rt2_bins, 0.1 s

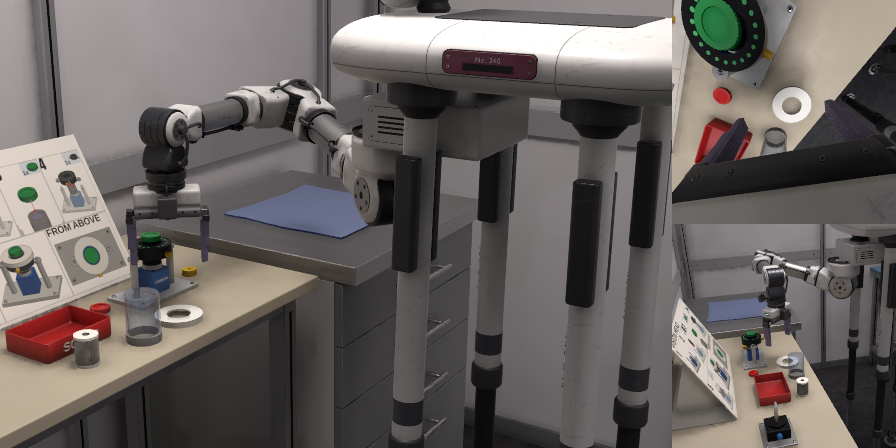R 566 193 108, 0 0 -100, -74 -67 0, 108. Base. Camera -526 1405 644, 51 -81 -29, -85 -53 0

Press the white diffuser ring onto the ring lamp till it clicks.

0 123 131 114 128 128 128 4 128 128 128
